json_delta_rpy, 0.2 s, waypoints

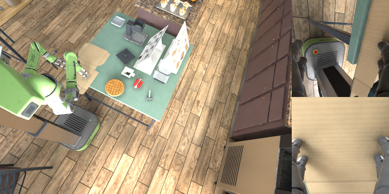R 428 36 774, 1 0 -100, -2 100 0, 126, tips 18 -74 146, 18 74 146, -18 74 147, -18 -74 146. L 405 217 769, 5 -53 -84, 9 -84 54, 126, tips 18 74 146, 18 -74 147, -18 -74 147, -18 82 143. Base. Camera -22 -723 2064, 38 7 -92, 43 -89 11

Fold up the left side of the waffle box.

{"right": {"position": {"x": -1.1, "y": 0.0, "z": -6.3}, "rotation": {"roll": 0.1, "pitch": 0.6, "yaw": 0.0}, "thumb": {"thumb_x": -0.6, "thumb_y": 2.6, "thumb_z": 1.6}, "index": {"index_x": 0.0, "index_y": 0.8, "index_z": 0.8}, "middle": {"middle_x": 0.0, "middle_y": -0.8, "middle_z": 0.2}, "ring": {"ring_x": 0.0, "ring_y": 4.2, "ring_z": 1.4}}, "left": {"position": {"x": 0.6, "y": 2.5, "z": -2.6}, "rotation": {"roll": 0.6, "pitch": -0.4, "yaw": 0.2}, "thumb": {"thumb_x": 0.0, "thumb_y": -0.1, "thumb_z": 0.0}, "ring": {"ring_x": 0.0, "ring_y": -2.0, "ring_z": 1.0}}, "base": {"forward": 0.0, "left": 0.5, "turn_left": 0.0}}
